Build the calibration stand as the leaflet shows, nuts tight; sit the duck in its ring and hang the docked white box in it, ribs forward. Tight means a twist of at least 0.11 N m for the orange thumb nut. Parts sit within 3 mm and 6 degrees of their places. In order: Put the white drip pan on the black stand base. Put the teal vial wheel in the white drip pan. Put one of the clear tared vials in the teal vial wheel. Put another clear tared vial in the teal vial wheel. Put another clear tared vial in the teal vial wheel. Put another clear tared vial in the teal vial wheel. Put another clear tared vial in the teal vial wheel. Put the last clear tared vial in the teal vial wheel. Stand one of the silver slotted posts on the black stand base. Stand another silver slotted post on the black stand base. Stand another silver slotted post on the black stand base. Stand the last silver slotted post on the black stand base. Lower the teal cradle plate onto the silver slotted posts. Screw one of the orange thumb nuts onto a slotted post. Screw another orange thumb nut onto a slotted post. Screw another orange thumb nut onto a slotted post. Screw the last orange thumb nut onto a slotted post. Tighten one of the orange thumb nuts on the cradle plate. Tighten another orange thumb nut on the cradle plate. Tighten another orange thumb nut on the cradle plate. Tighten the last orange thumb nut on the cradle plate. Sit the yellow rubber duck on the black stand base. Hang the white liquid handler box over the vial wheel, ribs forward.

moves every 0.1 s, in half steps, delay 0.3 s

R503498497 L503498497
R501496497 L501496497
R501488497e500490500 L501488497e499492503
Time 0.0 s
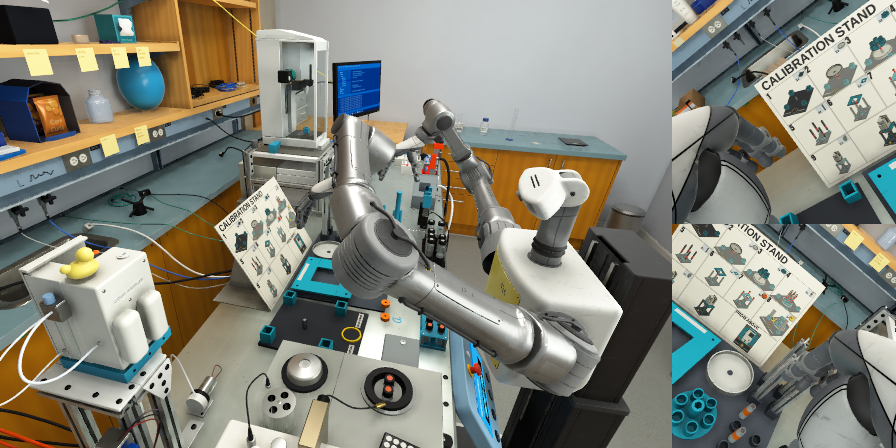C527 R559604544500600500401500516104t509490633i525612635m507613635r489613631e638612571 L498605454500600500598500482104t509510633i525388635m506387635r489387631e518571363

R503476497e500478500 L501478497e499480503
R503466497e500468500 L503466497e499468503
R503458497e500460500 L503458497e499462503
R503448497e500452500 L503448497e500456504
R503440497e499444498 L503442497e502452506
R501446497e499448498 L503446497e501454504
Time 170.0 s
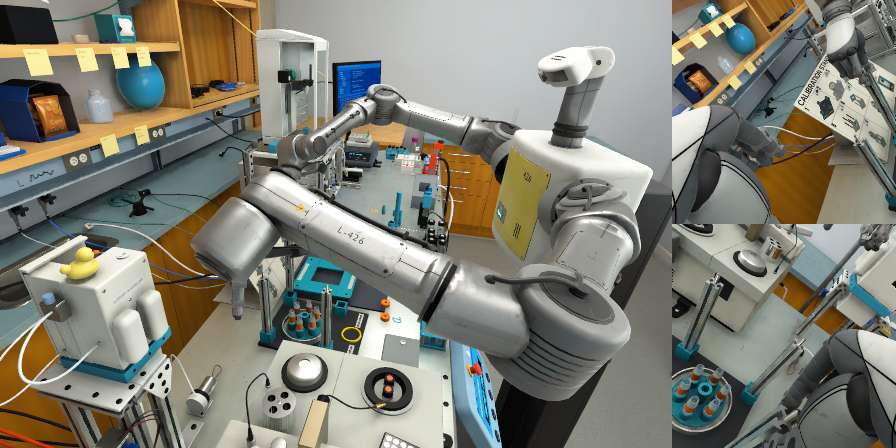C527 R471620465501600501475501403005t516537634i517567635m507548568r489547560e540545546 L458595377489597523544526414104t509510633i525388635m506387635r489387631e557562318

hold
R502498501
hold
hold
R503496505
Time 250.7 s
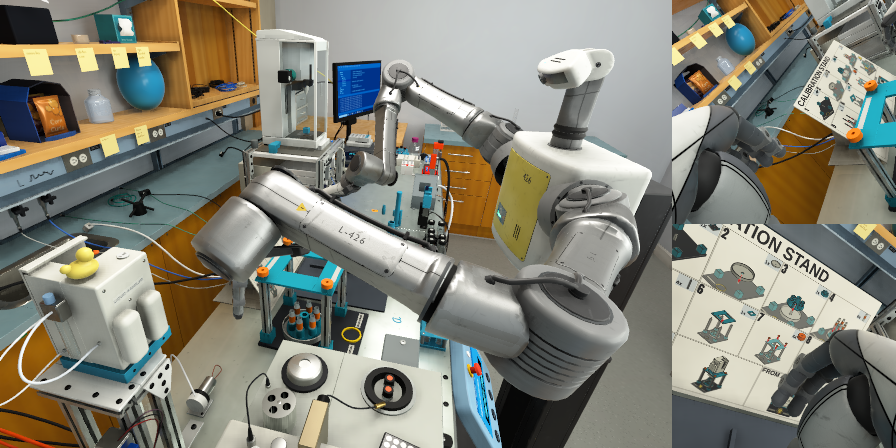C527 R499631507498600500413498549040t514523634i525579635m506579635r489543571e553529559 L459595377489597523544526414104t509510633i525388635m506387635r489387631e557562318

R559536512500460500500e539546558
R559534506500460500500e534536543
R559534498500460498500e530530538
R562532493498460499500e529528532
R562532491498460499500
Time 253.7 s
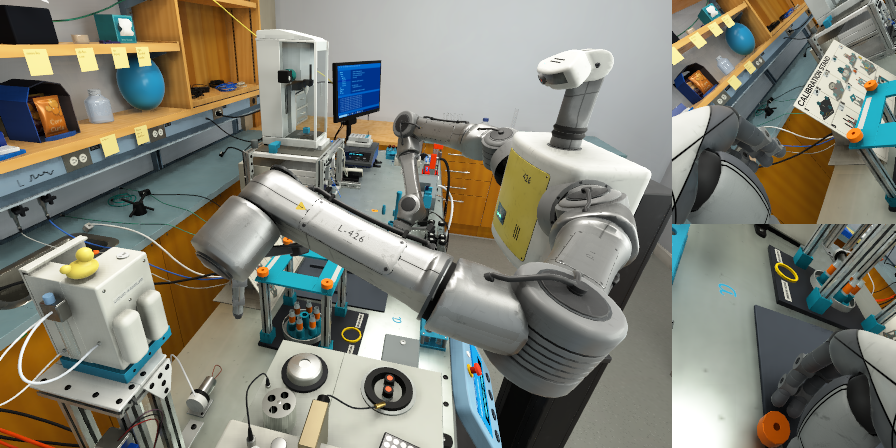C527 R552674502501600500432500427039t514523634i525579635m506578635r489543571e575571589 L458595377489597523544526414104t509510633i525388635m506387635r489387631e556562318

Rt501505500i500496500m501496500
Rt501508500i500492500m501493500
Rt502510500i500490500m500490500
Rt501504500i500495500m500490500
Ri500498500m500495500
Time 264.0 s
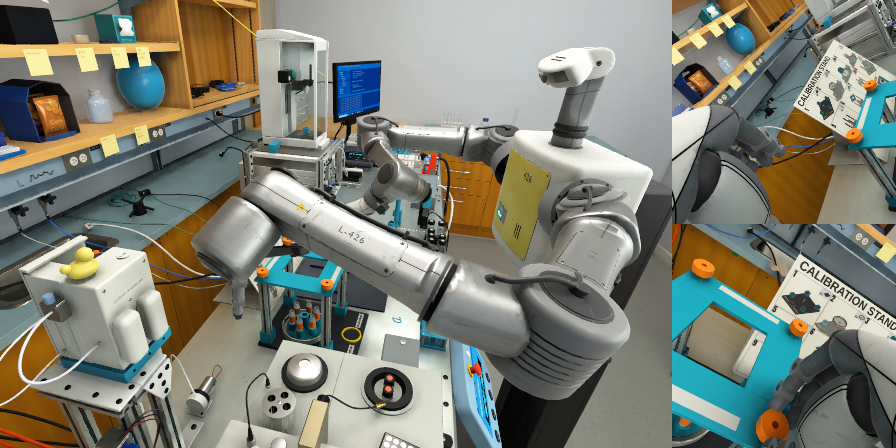C527 R510622455497600497407498536017t516534634i526569635m507565634r489547560e534566536 L458595377489597523544526414104t509510633i525388635m506387635r489387631e557562318

Rt498520493 Lr502536449
Rt498520493 Lr502510466
Rt498520493
Rt498520493 Lr500500494
Rt498520493 L503494503500496500500t501496501i500503501m500502500r500499496
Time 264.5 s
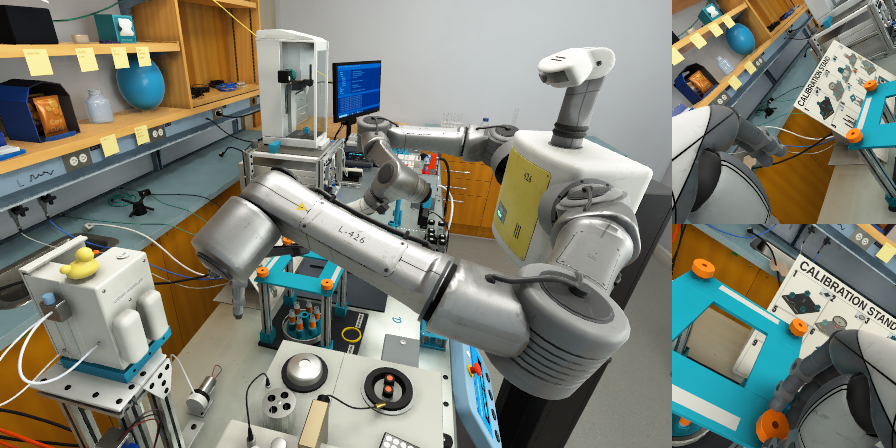C527 R510622455497600497407498536017t516534634i526569635m507565634r489547560e534566536 L458595377489597523544526414104t509510633i526388635m506387635r489457582e557562318

Rt498520493 L502480510500482498500t501493501i500506501m500506500
Rt498520493 L504468517499468496500t502490500i500509500m500509500r500500499
Rt498520493 L503472530499462494500t502490500i500509499m500510500
Rt498520493 L504488540499460494500t502490500i500509499m500510500
Rt498520493 L503504547500460494500t502490500i500509500m500510500
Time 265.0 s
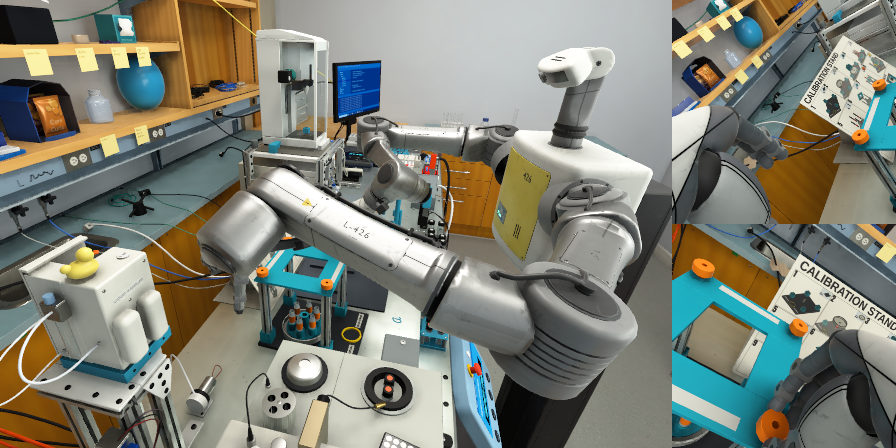C527 R510622455497600497407498536017t516534634i526569635m507565634r489547560e534566536 L458593378488597522551525418096t510504634i526393636m506392635r490456571e557561317

Rt498520493 L503514547501460496500t502490500i500510500m500510500
Rt498520493 L503518545499460496500t502490500i500511500m500510500
Rt498520493 L504518542499460496500t502490500i500511500m500511500
Rt498520493 L505518544501460496500t502491500i500510500m500511500
Rt498520493 L505520544501460496500t500498500i500505500m500505500
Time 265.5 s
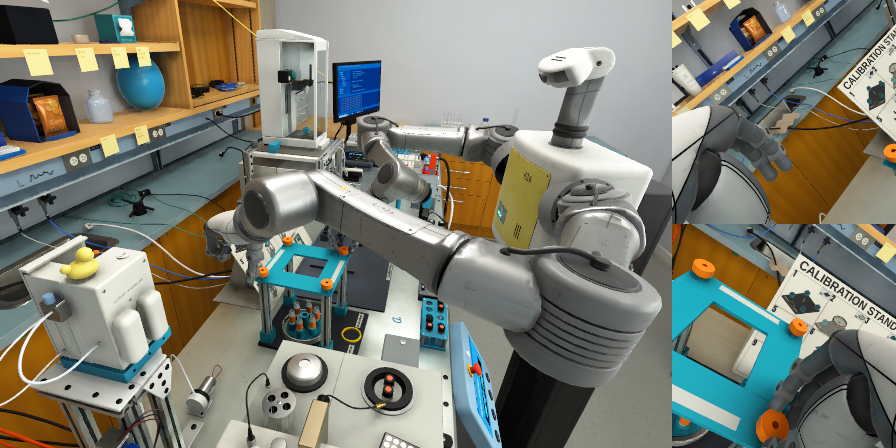C527 R510622455497600497407498536017t516534634i526569635m507565634r489547560e534566536 L458593387487598517578521441063t512488634i526409635m506408635r489457571e560555316

Rt498520493 L504520542499460494500t500498500i500504500m500504500
Rt498520493m500495498 L504520540499460494500t500498500m500503500
Rt498520493 L502518541499460494500t500495499i500503499m500503499r500500499
Rt498520493 L502518543499460494500t501483497i499508499m500508498r500500497e455512544
Rt498520493i497486495 L503516545499460494500t500501500i500499500m501500500r499500500
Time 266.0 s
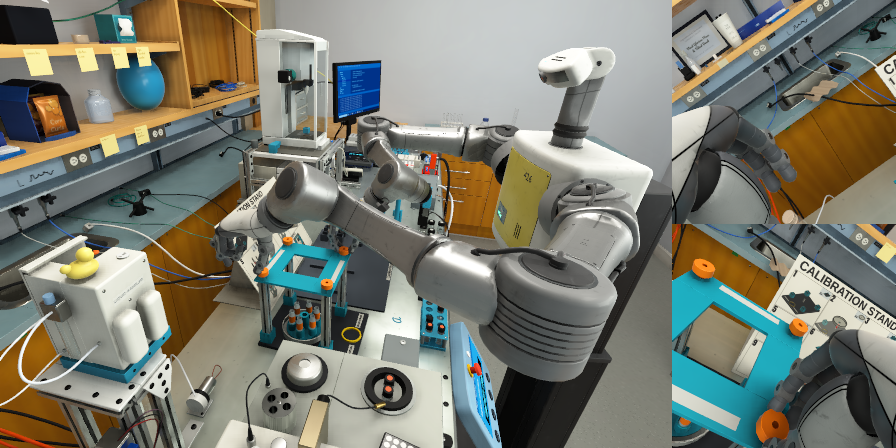C527 R510622455497600497407498536017t516534634i526569635m507565634r489547560e534566536 L459598397487598512595516472042t514479634i526421635m506421635r489457571e555558320

Rt498520493 L505516544499460494500t500494499i500503500m500503500r500500499
Rt498520493 L503516547499460494500t499507501i500496501m500496501r500500502
Rt498520494 L503514547499458494500
Rt498520494 L503512547499460494500
Rt498520493 L503510547499460494500
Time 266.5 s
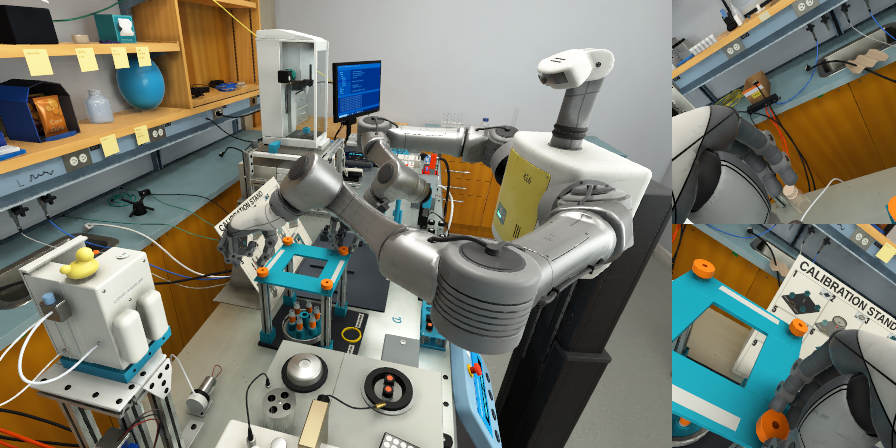C527 R510622455497600497407498536017t516534634i525569635m507565634r489547560e534566536 L459603407488599507599511508029t515470633i525426635m507426635r489457570e544561331

Rt498520493 L503508547498460492500e456500579
Rt498520493 L503506547498460492500e459494582
R502498501t498520493 L503506545498460492500e462500586
Rt497520493 L504512542499460494500
Rt497520493 L503524536499460494500
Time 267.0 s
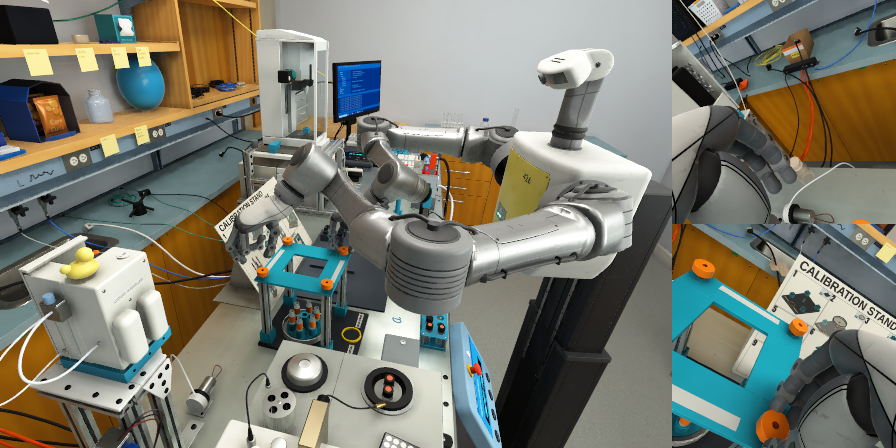C527 R510622455497600497407498536017t516533634i525569635m507565634r489547560e534566536 L459606418492600504590506542038t514476634i525422636m507422635r489457572e533563348

Rt497520493 L503534528499460494500e477506574
Rt497520493 L502538518498460492500e482484568
Rt497520493 L502538510499462494500e486474561
Rt497520493 L503542505499470496500e491480548
Rt497520493 L502540501500480498500e493492537
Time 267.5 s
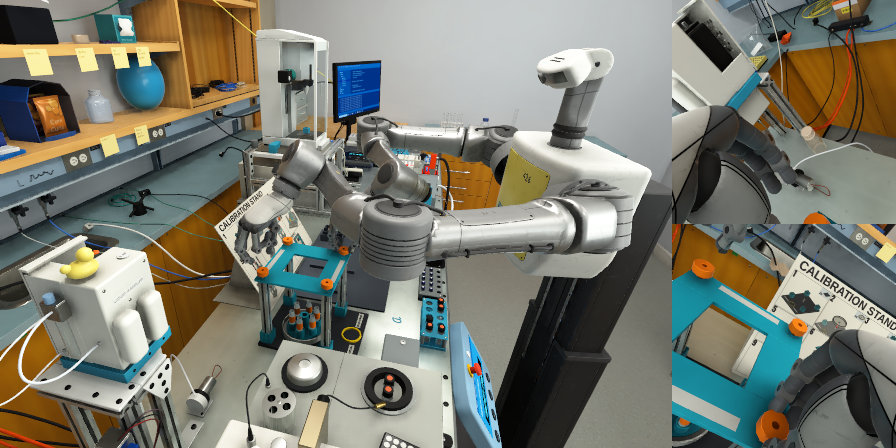C527 R510622455497600497407498536017t516533634i525569635m507565634r489547560e534566535 L459612427497600501570502572038t514476634i525422636m507422635r489457572e526564366

Rt497520493 L502522500
Rt497520493 L502506500
Rt497520493
Rt497520493
Rt498514495i499490497m500496498 L504500501t500499501i500503500m500502500
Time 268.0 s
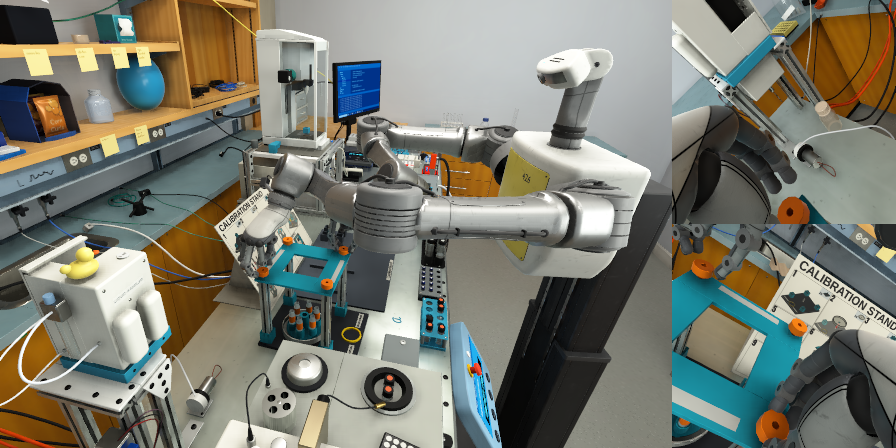C527 R510622455497600497407498536017t516533634i525569635m507565634r489547560e534566536 L459621428500600500554500584038t514476634i525422636m507422635r489457572e524560376

R502500500500506500500t499504499i500497499m500499499e499490494 L504504501t501496501i500505500m500505500
R504498499500510500500t500499500i500501500m500501500e497480488 L504506501i500506500
R504496499500508500500e499476488 L504504501t501495500i500506500m500505500
R504494499500498500500i499501500m500501500e501476498 L504500499t501495500i500505500m500504500
R502488501500470500500t500499500m500501500e510478532 L506504499t500498500i500501500m500501500
R499480502500438500500t500497500i500503500m500504500e522484563 L504498499500504500500t501491498i500504499m500503499r500500499
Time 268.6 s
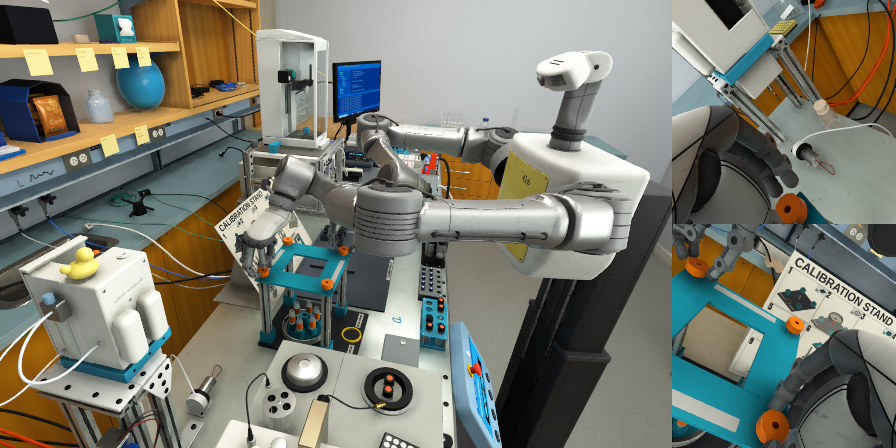C527 R510622455497600497408499540020t515531634i526570635m507566634r489547560e534564534 L459622428500600500555500584029t515472635i525428636m507427635r489457572e524561375

R500486506500408500500t499493500i500507500m500509501r500498504e536510600 L504500501500526500500t501483495i499508497m500507497r500500497
R500494508498388500500t499493500i500508500m500510501r500499505e550514615 L504500501500550500500t501490497i500505498m500505498
R498498507498378500500t499495500i500504500r500499506 L504500499500576500500t500490497i499504499m500506498r500500497
R499498504498380500500m500503500r500499506 L503500495500590500500t500488497i499505499m500507498r500500497e523496420
R498494500496390499500 L502498493502590500500t501485495i499507498m500508497r500500497
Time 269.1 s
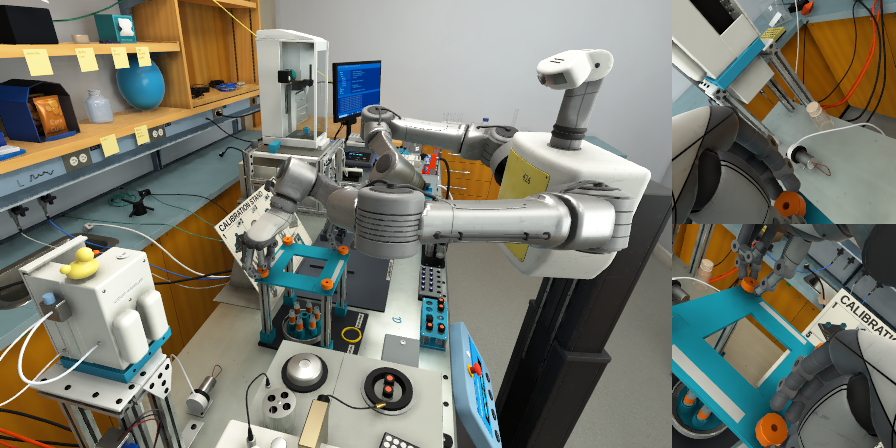C527 R510619455499600497400499493032t515526634i525576635m507573635r489546562e537560544 L460623428500600500564500577020t516467634i525433635m507429635r489457569e524561374

R498494499496400499500m500501500r500498504 L502498493502582500500t501482494i499508497m500509496r500500497
R496496499496408499500 L502498493502576500500t501481493m499510496r500499497e525496442
R494494500496414501500 L501498496502572500500t501481494i499508498m499511497r500499497
R495494497498420500500e482520478 L501498496502568501500t501481494i499509498r500499497
R497496497500412500500e468586471 L501498498502574500500t501480494m500511496r500499498
